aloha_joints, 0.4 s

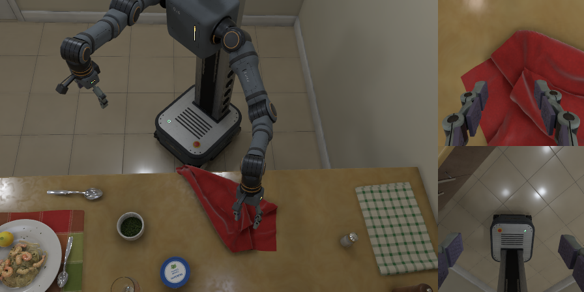R joints 106 -23 11 7 -115 25, 606 27 226, 0 0 -100, 0 -100 0, 106. L joints 45 59 67 33 -95 -17, 534 681 96, 32 34 -89, 21 -94 -28, 56. Torso joints 629. Camera 918 759 1295, -39 -24 -89, -66 75 8
[0.794, 1.023, 1.171, 0.582, -1.661, -0.292, 0.53, 1.850, -0.399, 0.188, 0.118, -2.014, 0.435, 1.00, 0.629]

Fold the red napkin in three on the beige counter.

[0.699, 1.085, 1.244, 0.687, -1.643, 0.102, 0.53, 1.849, -0.399, 0.188, 0.118, -2.014, 0.435, 1.00, 0.629]
